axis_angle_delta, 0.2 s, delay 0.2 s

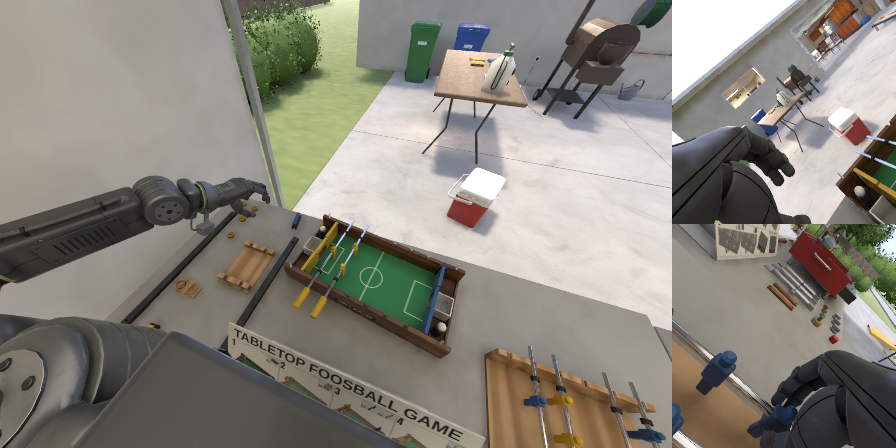R 203 -567 64, 0 0 -100, 0 -100 0, 21, tips 13 22 104, 20 56 105, 5 56 105, -8 34 55, -18 33 50. L 432 357 291, 38 -14 -91, -86 32 -41, 35, tips 13 -16 104, 20 -63 106, 5 -63 105, -8 -33 56, -18 -33 50. Base. Camera 124 28 681, 62 24 -75, 36 -93 0

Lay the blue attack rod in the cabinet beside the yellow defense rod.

right position: 0.0 0.0 0.0; gripper: 0.8; thumb: 0.0 0.6 0.0; index: 0.0 -0.8 0.0; middle: 0.0 -0.8 0.0; ring: 0.0 0.0 0.0; little: 0.0 0.0 0.0
left position: 0.0 0.0 0.0; gripper: 3.5; thumb: 0.0 -0.1 0.0; index: 0.0 0.0 0.0; little: 0.0 0.0 0.0
base: 0.0 0.0 0.0
